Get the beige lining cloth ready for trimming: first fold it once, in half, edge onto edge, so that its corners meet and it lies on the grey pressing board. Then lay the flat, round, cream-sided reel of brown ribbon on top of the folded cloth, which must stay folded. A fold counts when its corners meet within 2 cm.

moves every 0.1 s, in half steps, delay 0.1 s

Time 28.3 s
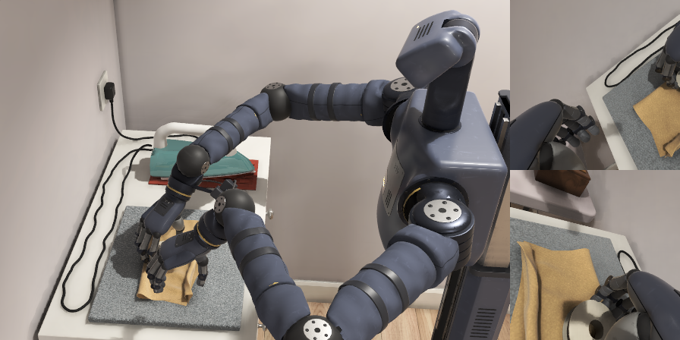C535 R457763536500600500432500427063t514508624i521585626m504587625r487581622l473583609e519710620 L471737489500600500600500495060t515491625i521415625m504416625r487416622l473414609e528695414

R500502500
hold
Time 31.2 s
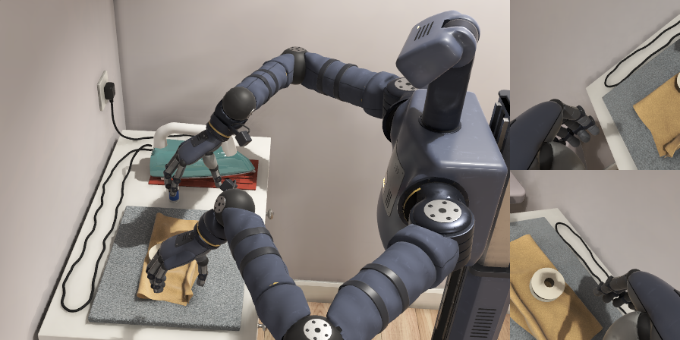C535 R473733562500600500404499472092t515493624i521601626m504600626r487601622l472600604e531695641 L471737489500600500600500495060t515491625i521415625m504416625r487416622l473414609e528695414

R514494522501512498500
R508498510501506498500
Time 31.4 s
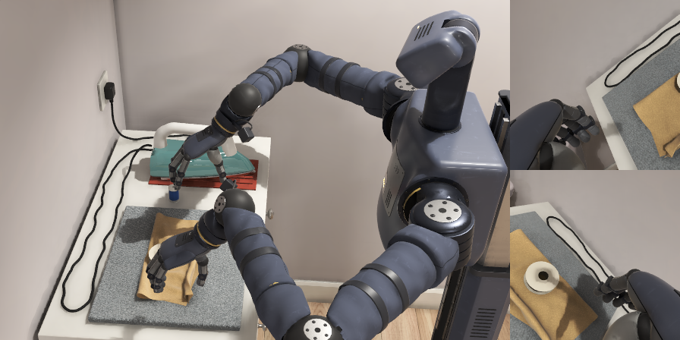C535 R475732565500600500402500478092t515493624i521601626m504600626r487601622l472600604e533694643 L471737489500600500600500495060t515491625i521415625m504416625r487416622l473414609e528695414

hold
R500500500
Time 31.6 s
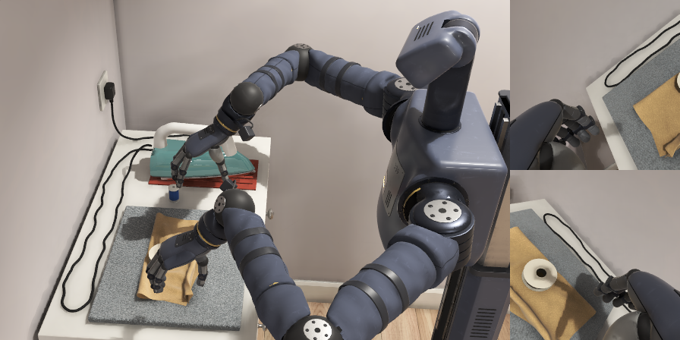C535 R476731566500600500402500480092t515493624i521601626m504600626r487601622l472600604e534694644 L471737489500600500600500495060t515491625i521415625m504416625r487416622l473414609e528695414

hold
hold
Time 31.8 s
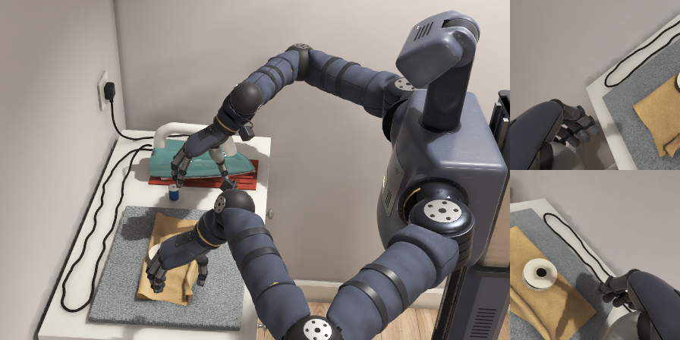C535 R476732566501600500402501480092t515493624i521601626m504600626r487601622l472600604e534694644 L471737489500600500600500495060t515491625i521415625m504416625r487416622l473414609e528695414

hold
hold
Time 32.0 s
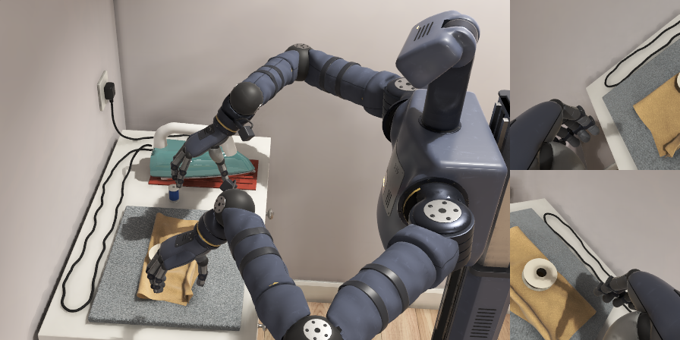C535 R476732566501600500402501480092t515493624i521601626m504600626r487601622l472600604e534694644 L471737489500600500600500495060t515491625i521415625m504416625r487416622l473414609e528695414

hold
hold
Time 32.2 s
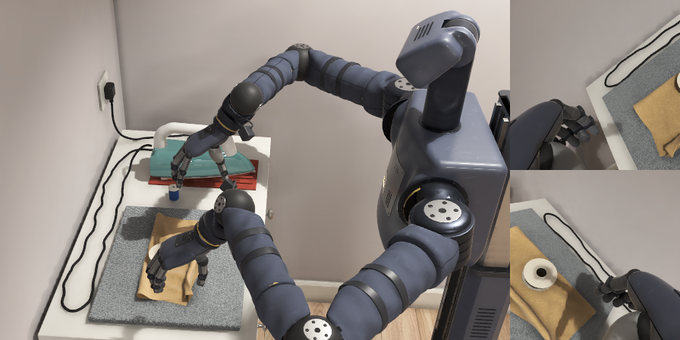C535 R476731566501600500402501480092t515493624i521601626m504600626r487601622l472600604e534694644 L471737489500600500600500495060t515491625i521415625m504416625r487416622l473414609e528695414

hold
hold
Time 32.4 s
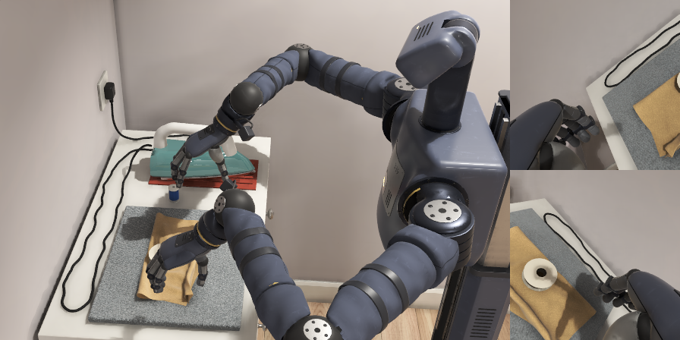C535 R476732566501600500402501480092t515493624i521601626m504600626r487601622l472600604e534694644 L471737489500600500600500495060t515491625i521415625m504416625r487416622l473414609e528695414

done
